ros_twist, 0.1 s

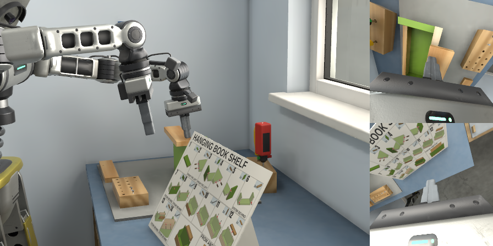R 480 -330 349, 18 0 -98, 0 -100 0, 0. L 570 215 200, 13 1 -99, -97 -21 -13, 0. Base. Camera 550 -1457 613, 1 98 -22, 100 -1 -3

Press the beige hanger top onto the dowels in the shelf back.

right_twist: {linear: {x: 0.000, y: 0.000, z: 0.000}, angular: {x: 0.00, y: 0.00, z: 0.00}}
right_gripper: {position: 0.000}
left_twist: {linear: {x: 0.007, y: 0.001, z: 0.025}, angular: {x: 0.00, y: 0.00, z: 0.00}}
left_gripper: {position: 0.000}
cmd_vel: {linear: {x: 0.000, y: 0.000}, angular: {z: 0.00}}
